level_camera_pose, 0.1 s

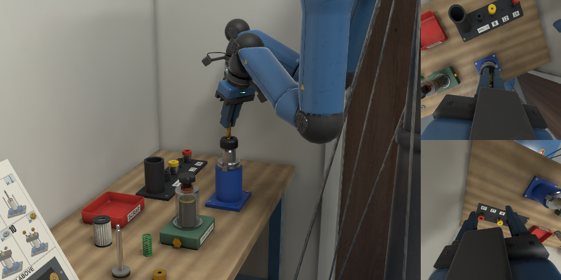R 68 419 1623, -5 100 2, 16 3 -99, 65. L 45 410 1399, -21 93 29, 81 0 59, 11. Camera 645, 0 31 95, 100 1 0
R517605656495600502516503401065 L511603600479593529581500559011

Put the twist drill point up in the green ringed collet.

L511602600479593529581500559051
